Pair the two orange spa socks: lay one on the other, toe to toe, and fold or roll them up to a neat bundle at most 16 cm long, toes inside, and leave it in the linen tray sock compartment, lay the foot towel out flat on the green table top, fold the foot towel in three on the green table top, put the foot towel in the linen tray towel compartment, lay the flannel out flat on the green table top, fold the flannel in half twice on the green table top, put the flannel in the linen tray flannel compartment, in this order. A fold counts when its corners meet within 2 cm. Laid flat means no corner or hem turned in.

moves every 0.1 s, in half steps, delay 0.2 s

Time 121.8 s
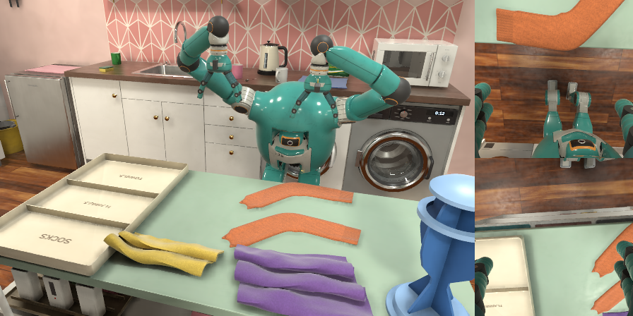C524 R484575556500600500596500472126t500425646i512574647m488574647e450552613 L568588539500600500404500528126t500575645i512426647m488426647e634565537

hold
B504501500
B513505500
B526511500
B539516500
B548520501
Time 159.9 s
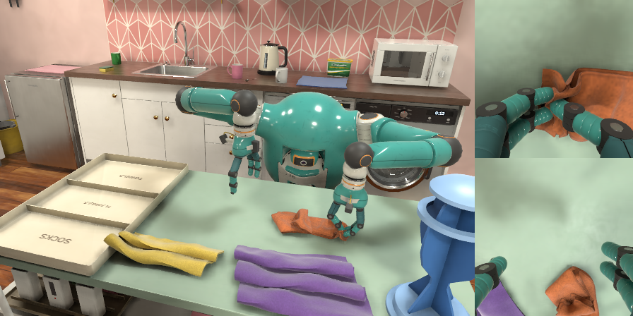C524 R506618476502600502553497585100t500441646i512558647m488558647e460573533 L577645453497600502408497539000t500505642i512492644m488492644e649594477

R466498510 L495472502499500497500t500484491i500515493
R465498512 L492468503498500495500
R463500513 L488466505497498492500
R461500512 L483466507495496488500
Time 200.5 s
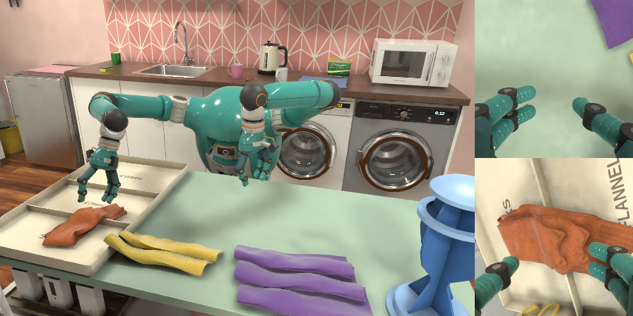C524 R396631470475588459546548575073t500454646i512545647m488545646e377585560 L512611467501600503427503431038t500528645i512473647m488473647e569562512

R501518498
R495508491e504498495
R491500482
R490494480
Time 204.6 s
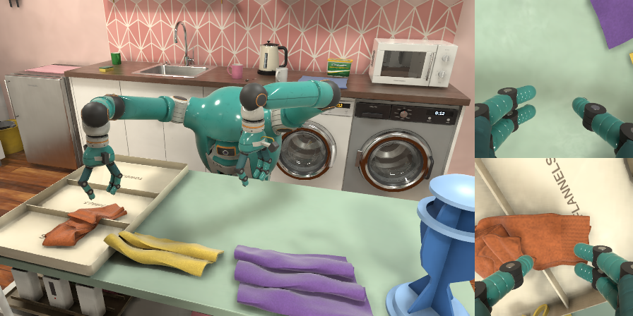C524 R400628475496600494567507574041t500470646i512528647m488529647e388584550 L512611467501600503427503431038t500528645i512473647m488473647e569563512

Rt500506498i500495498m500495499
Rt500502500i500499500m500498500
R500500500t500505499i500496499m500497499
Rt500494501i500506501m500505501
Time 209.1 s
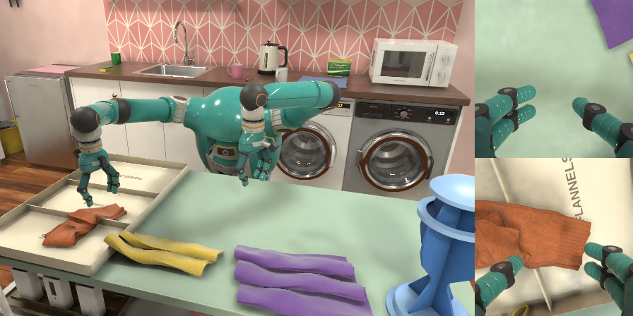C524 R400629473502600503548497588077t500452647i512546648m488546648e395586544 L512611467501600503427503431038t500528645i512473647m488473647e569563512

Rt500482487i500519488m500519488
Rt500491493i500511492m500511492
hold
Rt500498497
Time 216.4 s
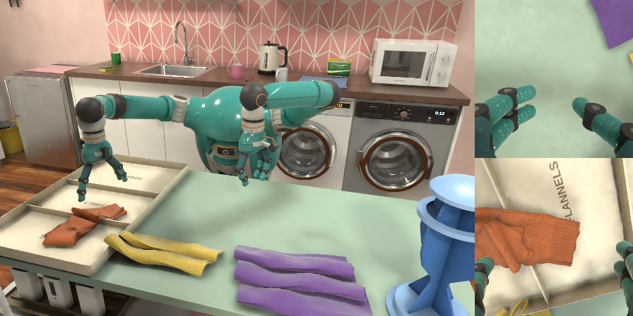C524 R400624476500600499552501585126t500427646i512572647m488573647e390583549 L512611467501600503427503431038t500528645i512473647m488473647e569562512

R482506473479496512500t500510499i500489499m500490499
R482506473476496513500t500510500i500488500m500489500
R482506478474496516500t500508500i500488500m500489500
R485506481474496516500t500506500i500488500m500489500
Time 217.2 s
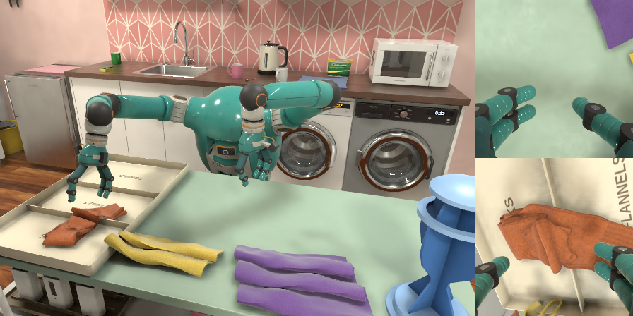C524 R393626466483593467544537581088t500444646i512550647m488550647e381585556 L512611467501600503427503431038t500528645i512473647m488473647e569562512

R499526497488496507500t500505500i500492500m500491500
R496528498t500501500i500499500m500498500
R498522499t500502500i500499500
R498516499t500510500i500494500m500494500
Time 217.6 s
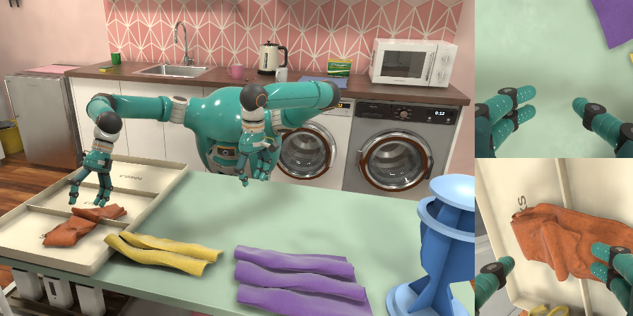C524 R392630465476585453538553576079t500450646i512546647m488546647e376586561 L512612467501600503427503431038t500528645i512473647m488473647e569563512

R496504489t500503500i500501500m500501500
R494496481
R491490478
R490488480
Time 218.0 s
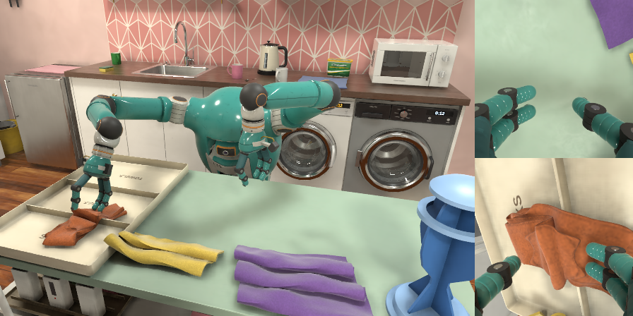C524 R392634464476585453538553576068t500456646i512542647m488542647e376588560 L512611467501600503427503431038t500528645i512473647m488473647e569563512

R490488480
R490492480
R488494479
R489496477
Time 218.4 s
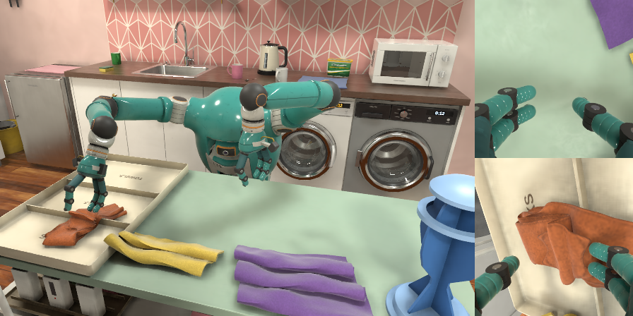C524 R390631459476585453538553576074t500454646i512545647m488545647e379588557 L512611467501600503427503431038t500528645i512473647m488473647e569563512

R491496478
R491496478
R490496475
R490498475
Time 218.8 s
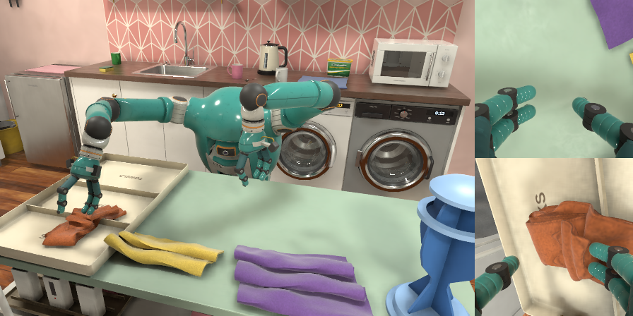C524 R388630455476585453538553576074t500454646i512545647m488545647e382588554 L512611467501600503427503431038t500528645i512473647m488473647e569563512

R492498476
R492498480
R495500488
hold
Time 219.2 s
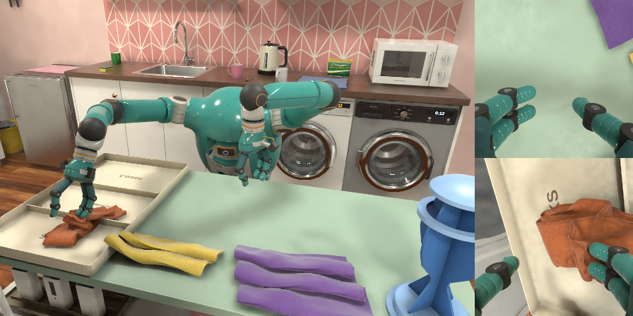C524 R386630449476585453538552576074t500454646i512545647m488545647e387589550 L512611467501600503427503431038t500528645i512473647m488473647e569563512

R500500500
hold
hold
hold
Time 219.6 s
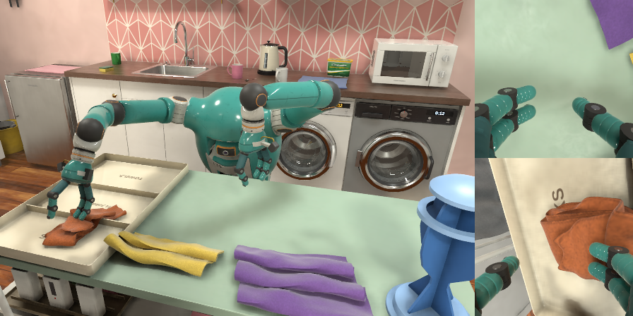C524 R385630448476585453538553576074t500454646i512545647m488545647e388589549 L512611467501600503427503431038t500528645i512473647m488473647e569563512

hold
R505500509
R507500517
R510502520
R510504520
R510504520
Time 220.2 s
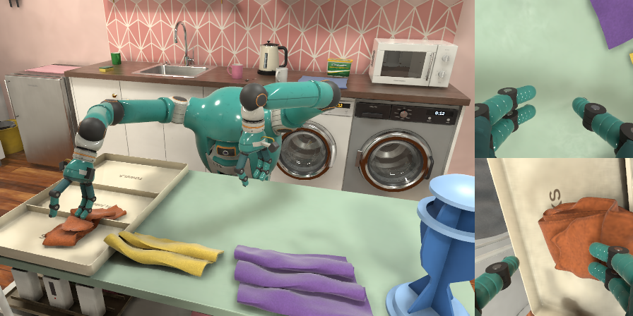C524 R386630450476585453538553576074t500454646i512545647m488545647e386589550 L512611467501600503427503431038t500528645i512473647m488473647e569563512

R508504520
R509502518
R511502519
R511504519
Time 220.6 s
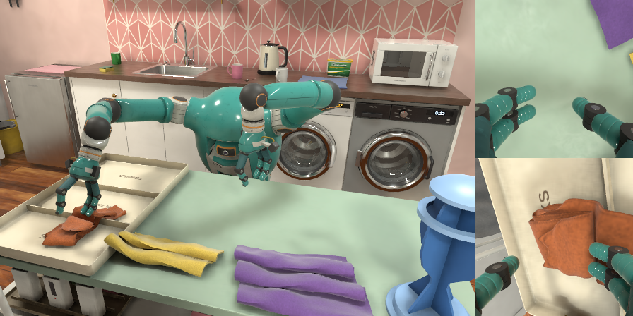C524 R388630454476585453538553576074t500454646i512545647m488545647e383589554 L512611467501600503427503431038t500528645i512473647m488473647e569563512

R514504518
R514506518e491492513
R514508516 Le500496500
R514510516e491502509
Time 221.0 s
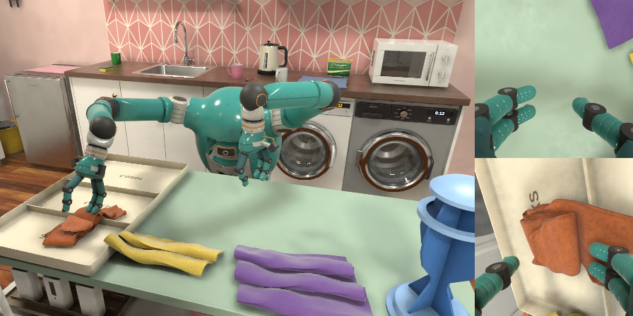C524 R390631458476585453538553576074t500454646i512545647m488545647e380588556 L512611467501600503427503431038t500528645i512473647m488473647e569563512

R514508516
R512516517
R512508512
R509506509
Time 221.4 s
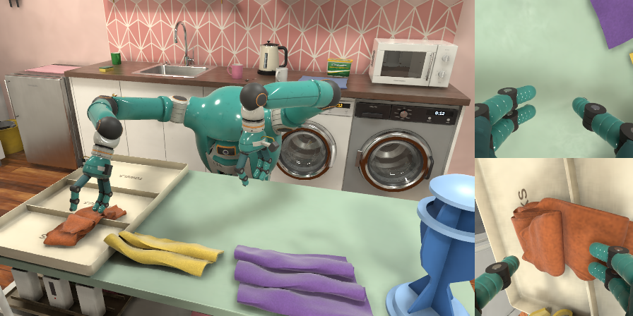C524 R393633462476585453538553576074t500454646i512545647m488545647e378588558 L512611467501600503427503431038t500528645i512473647m488473647e569562512

hold
hold
hold
hold
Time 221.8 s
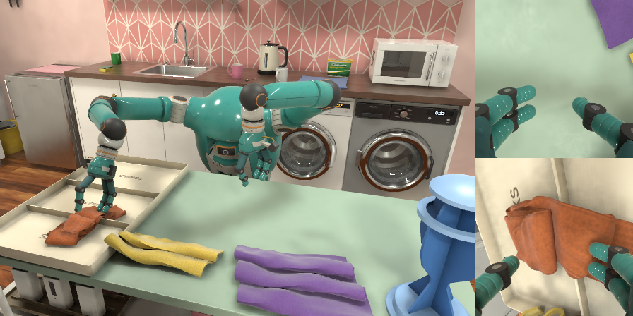C524 R395634464476585453538553576074t500454646i512545647m488545647e377588559 L512611467501600503427503431038t500528645i512473647m488473647e569562512

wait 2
R501492503
R501484507t500499500
R499478506506498496500t500503500i500497500m500497500
R499476502512494493500t500502500
R496478494516492490500t500504500i500495500m500495500
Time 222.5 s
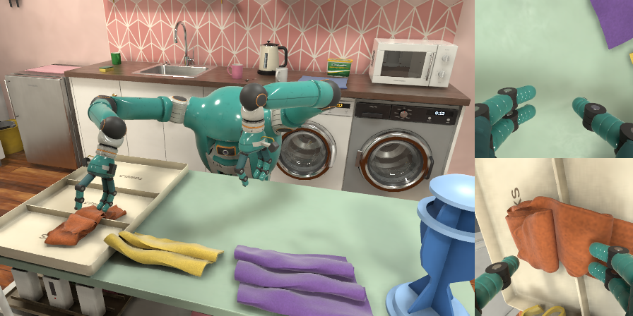C524 R395633464476585453538553576074t500454646i512545647m488545647e377588559 L512611467501600503427503431038t500528645i512473647m488473647e569562512

R490484488520490492500t500508500i500491500m500492500
R483486480520490490500t500511500i500488500m500488500
R479488474520490490500t500503500i500498500m500497500
R479494474515492492500t500512498i500491499m500490499
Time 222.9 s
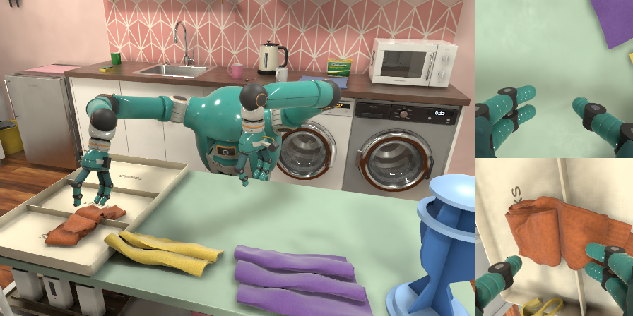C524 R394629464484591462536541584064t500459646i512540647m488540647e381586556 L512611467501600503427503431038t500528645i512473647m488473647e569562512

R486500480512494495500t500505500i500495500m500495500
R490500488t500505500m500495500
Rt500504500i500497500m500496500
Rt500514496i500490498m500489497
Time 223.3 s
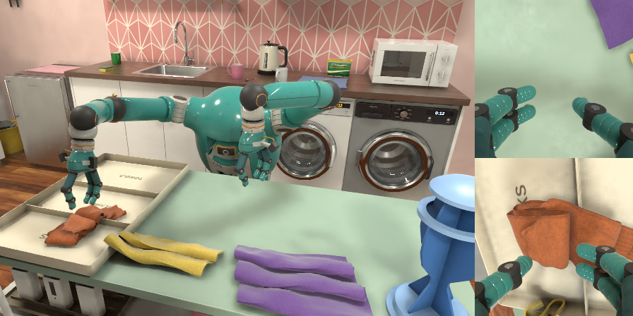C524 R390627459492596473533528590043t500470645i512530646m488530647e390586548 L512611467501600503427503431038t500528645i512473647m488473647e569562512

Rt500504499i500497499m500497499
Rt500496501i500501501m500502501
R496500503t500493502 B500499502
R492500507 B500498505
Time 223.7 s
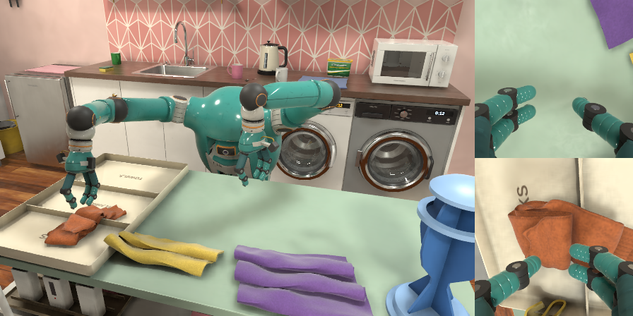C524 R390627458492596474533527590027t500479643i512524645m488522645e392586547 L512611467501600503427503431038t500528645i512473647m488473647e569562512

R486500511500504500500i500501500 B500497508
R482500514500506500500m500501500 B500496511
R480502517500506500500 B499495514
R476502522500506500500 B499494516
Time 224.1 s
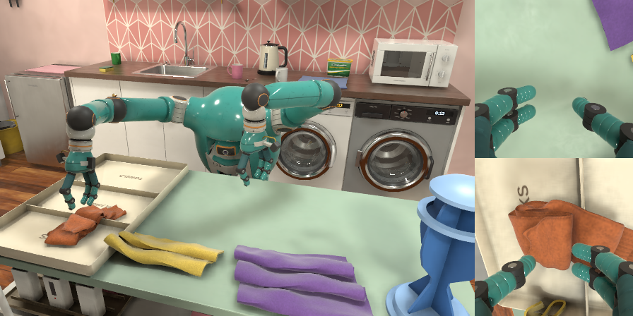C524 R390627458492596473533528590038t500472645i512527647m488527647e390586547 L513611468501600503428503430038t500528645i512473647m488473647e569562513

R472500524500506500500 B500493519
R469500527501508498500 B500492521
R469502527501508498500 B499491522
R468500529500508500500 B499491522
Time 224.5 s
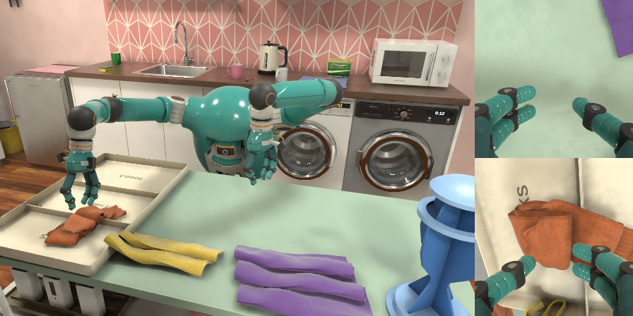C524 R390627458492596473532528590038t500472645i512527647m488527647e386586547 L518611469501600503432503427038t500528645i512473647m488473647e572562517

R468498529500510500500 B500492522
R470500525500508500500 B500492521
R471500524500508500500 B500492521
R470500525500508500500 B499493520
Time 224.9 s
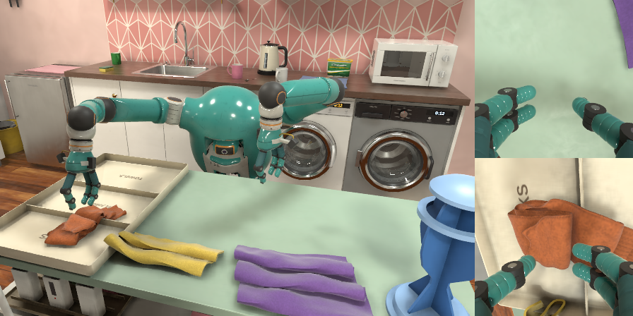C524 R390627458492596473533528590038t500472645i512527647m488527647e381586546 L525611472501600503437503422038t500528645i512473647m488473647e575562524

R473500523500506500500e481490522 B499493517
R480500519500506500500 B500494515
R481498515 B500495513
R486500511502504501500 B500497510
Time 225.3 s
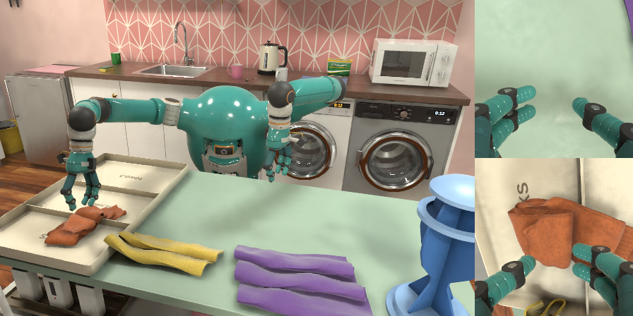C524 R391627458492596473532528591038t500472645i512527647m488527647e377585545 L530611475501600503442503419038t500528645i512473647m488473647e578563529

R494500508 B500498506
R497500505 B500499503
R497500501
R495500502 B500499502
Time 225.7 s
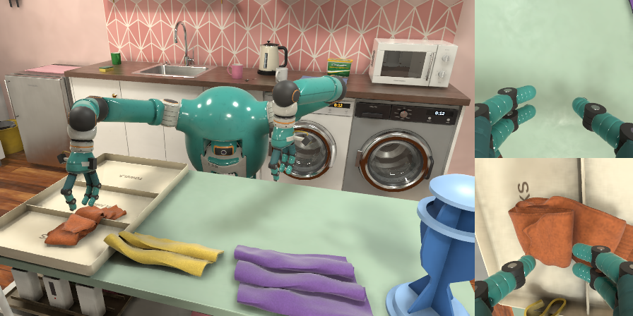C524 R391627458492596474532528591038t500472645i512527647m488527647e375584544 L533611476501600503444503417038t500528645i512473647m488473647e579563532

R496500505501502498500 B500498503
R493500505 B499498505
R489500508500502500500 B499498506
R490500511500504500500 B500497508
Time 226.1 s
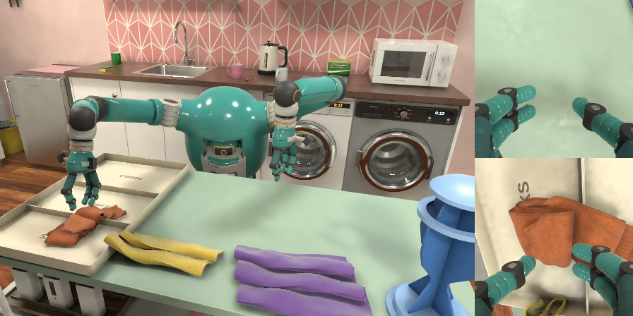C524 R391627458492596474532527591038t500472645i512527647m488527647e375584544 L534611477501600503445503417038t500528645i512473647m488473647e579563533

R488500512500504500500 B500496509
R483502512500504500500 B500496510
R482500514500504500500 B500496512
R483498516500504500500 B500495513
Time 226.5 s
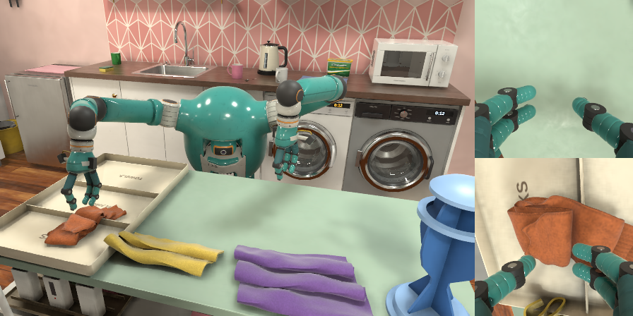C524 R391627458493596474532527591038t500472645i512527647m488527647e373584543 L536611478501600503447503416038t500528645i512473647m488473647e580563535

R480500517500506500500 B499495514
R476500517500506500500 B499494514
R477500520500506500500 B500494515
R477500520500506500500 B500494516
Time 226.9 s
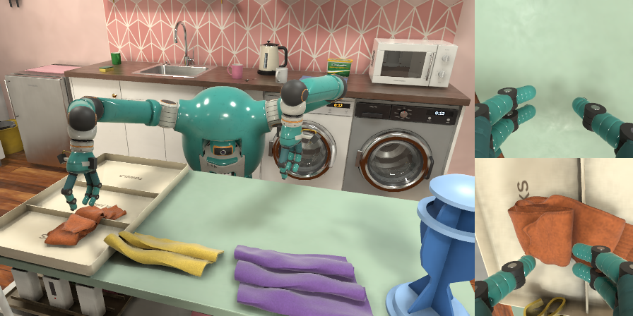C524 R391627458493596474532527591038t500472645i512527647m488527647e371584543 L539611480500600503450503414038t500528645i512473647m488473647e581563539

R474502521500506500500 B500494517
R476500522500508500500 B499493518
R475498523500508500500 B499493518
R473500523500506500500 B500493518
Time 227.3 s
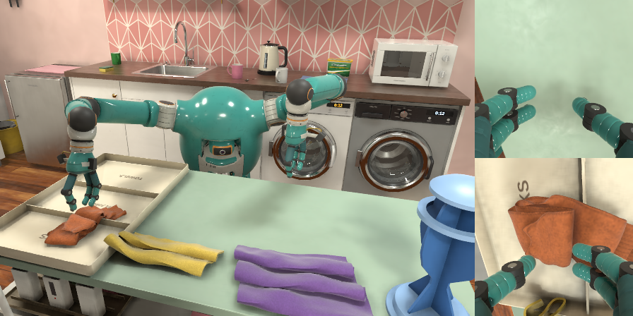C524 R391627458493596473532527591038t500472645i512527647m488527647e368584542 L544612483500600503454503411038t500528645i512473647m488473647e583563544

R474500521500506500500 B500493517
R474502521500508500500 B500493517
R473500523500508500500 B499494517
R476500522500506500500 B499494517
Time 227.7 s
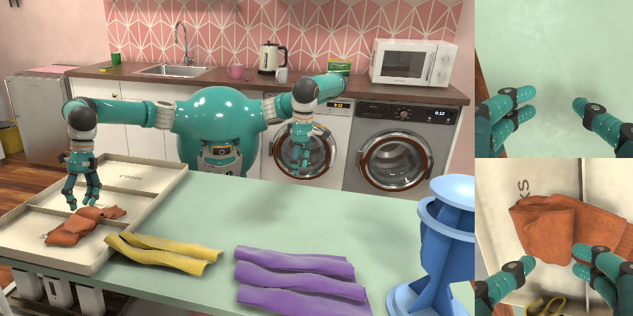C524 R392627457493596473532528591038t500472645i512527647m488527647e365584540 L548611486500600503459503409038t500528645i512473647m488473647e584563549

R477500520502506501500 B500494517
R477500520502506501500 B500494516
R478500518501506498500 B500494515
R480500519500506500500 B500494514
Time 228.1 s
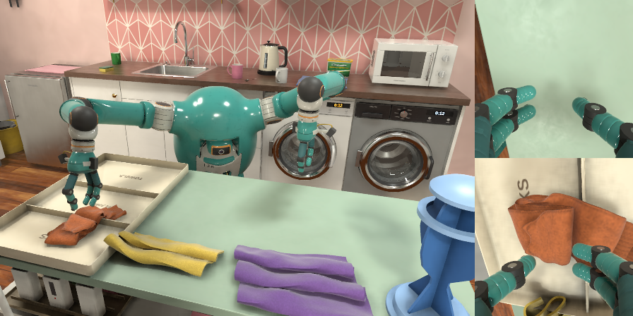C524 R392627457492596473532528591038t500472645i512527647m488527647e363584539 L552611490500600503464503407038t500528645i512473647m488473647e585563555

R481500515500504500500 B499495513
R482500514500504500500 B499496512
R485500513500504500500 B500496511
R486500511500504500500 B500496510
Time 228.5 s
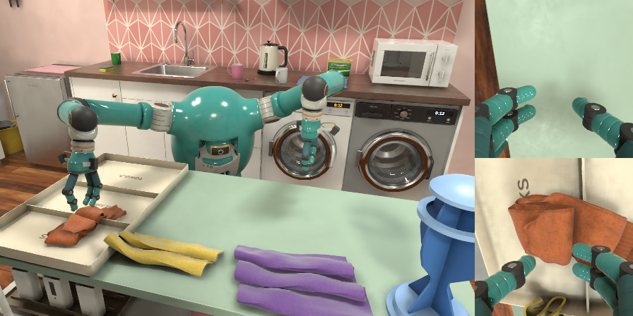C524 R392627457493596473532528591038t500472645i512527647m488527647e361584538 L556611493500600503468503405038t500528645i512473647m488473647e585563559

R487502509 B500497508
R491500509500502500500 B500497507
R494498508500502500500 B500498505
R494500504 B500499504
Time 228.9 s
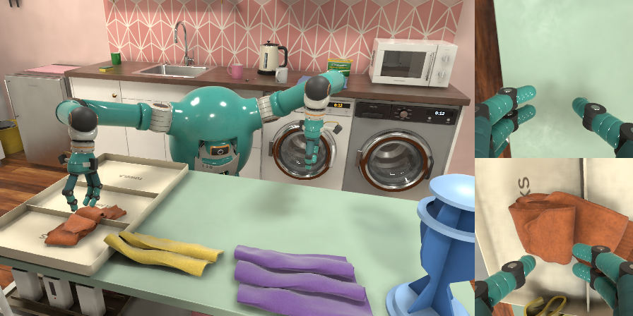C524 R392627457493596473531528591038t500472645i512527647m488527647e360584537 L558611496500600503471503404038t500528645i512473647m488473647e586563563

R495500502500502500500 B500499502
hold
hold
hold
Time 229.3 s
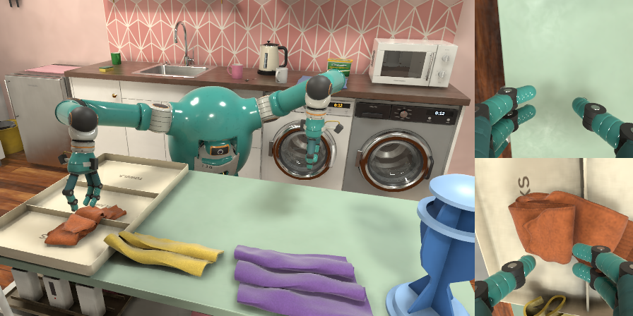C524 R392627457493596473531528591038t500472645i512527647m488527647e359584536 L559611497500600503472503404038t500528645i512473647m488473647e586563564

hold
R500500500
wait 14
R496502498505500498500
R492506498513500495500t500498500i500501500m500501500
R490512497523500494500
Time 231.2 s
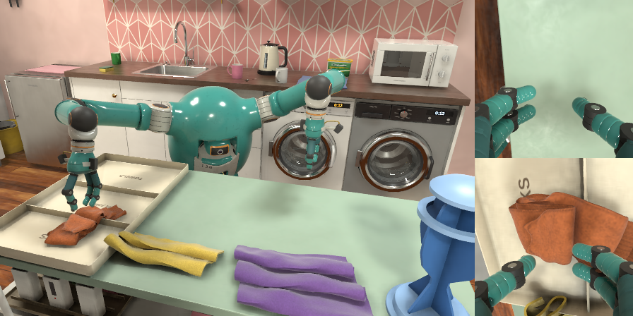C524 R392627457493596473531528591038t500472645i512527647m488527647e359584536 L559611497500600503472503404038t500528645i512473647m488473647e586563564

R489514495530498493500t500498500i500502500m500502500
R487516494534498490500
R487518494537500489500t500499500
R491520496538500490500t500499500i500501500
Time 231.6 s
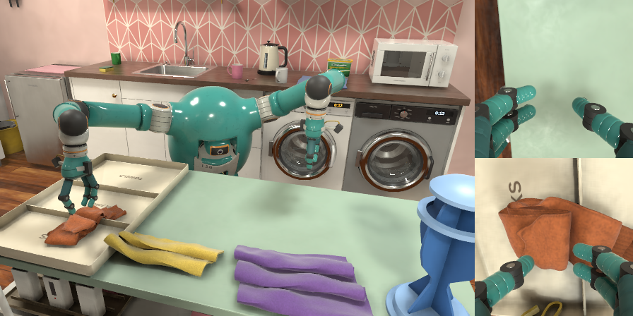C524 R390629457497599489532512594041t500470645i512528647m488528647e363585531 L559611497500600503472503404038t500528645i512473647m488473647e586563564

R495522496536498491500
R499522497522498495500
R499522497510500498500
R498520499
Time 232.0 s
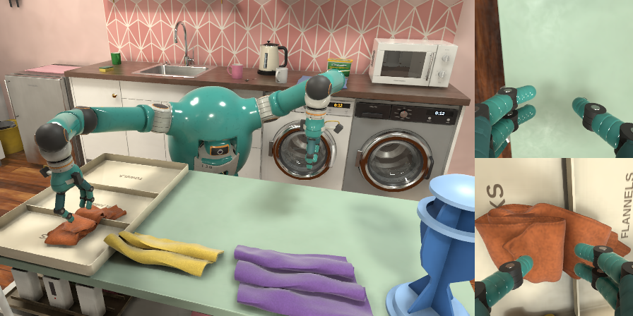C524 R388633456505599516531483594043t500469645i512530647m488529647e375588520 L559611496500600503472503404038t500528645i512473647m488473647e586563564

R500520500
R500516500
R500510500t500503500i500497500m500497500
R499504502497500501500t500508499i500494499m500493499
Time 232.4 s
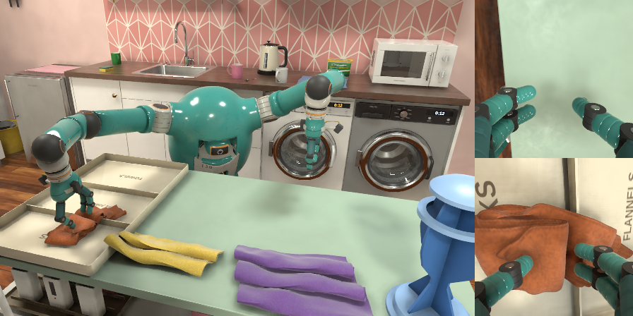C524 R388638456506598521530478593043t500469645i512530647m488529647e377590518 L559611497500600503472503404038t500528645i512473647m488473647e586563564

R500502504t500517496i500487497m500487497
R502500505497500501500t500525491i500480494m500480494
R504500506496500500500t500523490i500480494m500480493
R504498506t500516493i500485495m500485495
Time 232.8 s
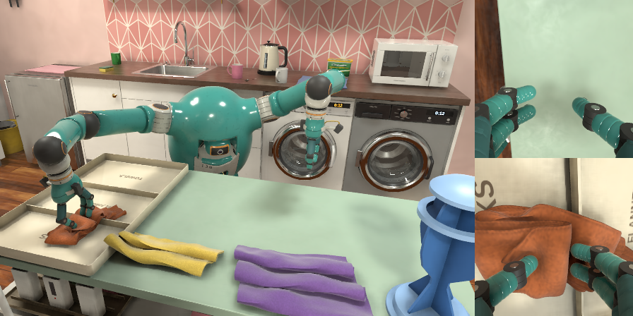C524 R388639457505598519531480593029t500477644i512524646m488523646e375591519 L559611497500600503472503404038t500528645i512473647m488473647e586563564

R502498505497500501500t500510497i500489497m500489497
R500498504497500501500t500511496i500489497m500489497
R500500504497500501500t500512495i500488496m500488496
R503500504497500501500t500514494i500487495m500487495
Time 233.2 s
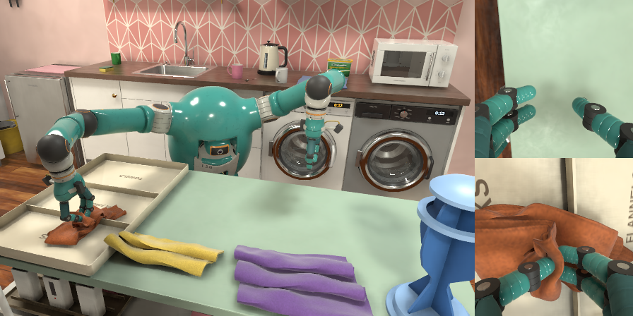C524 R389639458505598517531482594001t500492639i512511643m488510643e373590521 L559611497500600503472503404038t500528645i512473647m488473647e586563564

R503500504497500501500i500486495m500487495
R501500503497500501500t500515493m500486495
R498502499497500501500i500485494m500485494
Rt500516491i500484493
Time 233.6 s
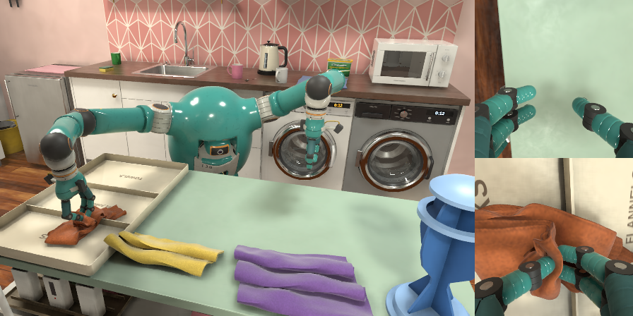C524 R389639459504599515531485594000t500493641i512510644m488509644e371590523 L559611497500600503472503404038t500528645i512473647m488473647e586563564

Rt500517491m500484493
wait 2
R499492497497500501500
R498482495495500502500i500484493
R497472492490500502500
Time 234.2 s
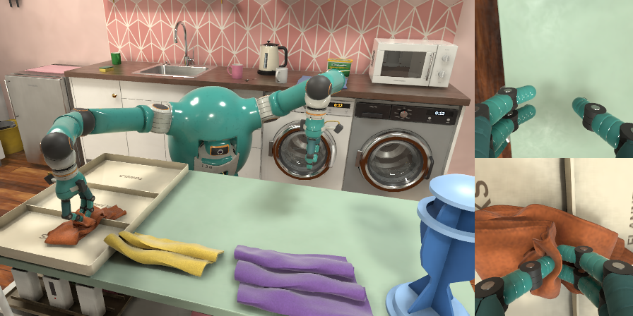C524 R389639458504599514531486594000t500492642i512510645m488509645e370590523 L559611497500600503472503404038t500528645i512473647m488473647e586563564

R496468489488500503500
R493464483487500505500t500518491
R492464476487500505500
R489470468487500505500m500484492
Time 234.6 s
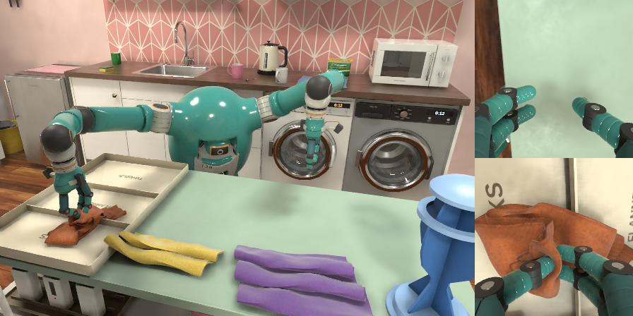C524 R389634457502600507531493595000t500492642i512510645m488508645e370588524 L559611497500600503472503404038t500528645i512473647m488473647e586563564

R485476462485500504500t500518490i500483492
R486482460485500504500m500483492
R486488460484500506500
R486494460486500506500
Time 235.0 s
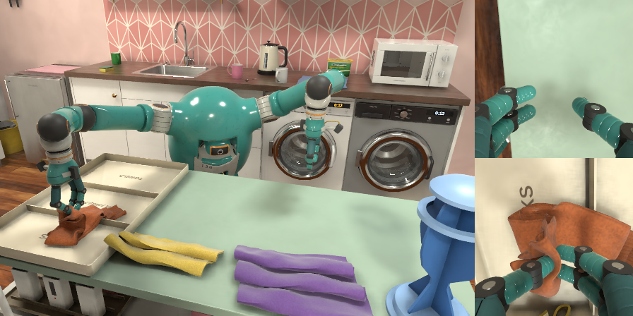C524 R386628450499600497531503595000t500492642i512510645m488509645e372586523 L559611497500600503472503404038t500528645i512473647m488473647e586563564

R487498463487500505500
R490500471490500502500
R491500482495502502500
R498504495
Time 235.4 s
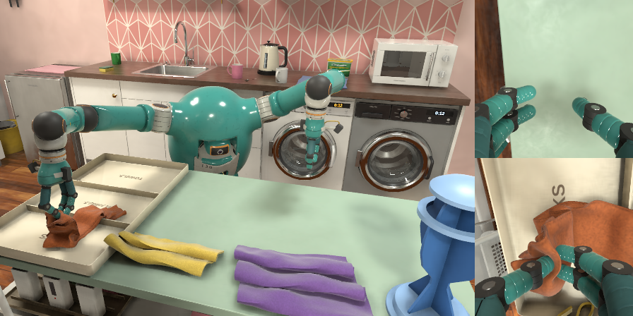C524 R383626441496599486530514594000t500492642i512509645m488508645e375586521 L559611497500600503472503404038t500528645i512473647m488473647e586563564

R502510505500500500500
R504518515505500498500
R508522520508500497500
R509524522510500498500
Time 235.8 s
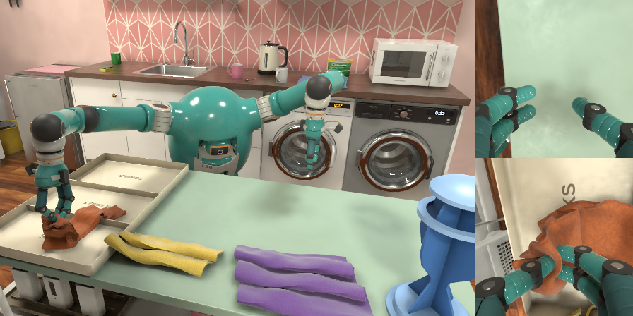C524 R382627439495599484531516594000t500492642i512509645m488508645e375586520 L559611496500600503472503404038t500528645i512473647m488473647e586563564

R508524524510500498500e489502508
R508524524509500495500
R511526523509500495500
R509530522511500496500
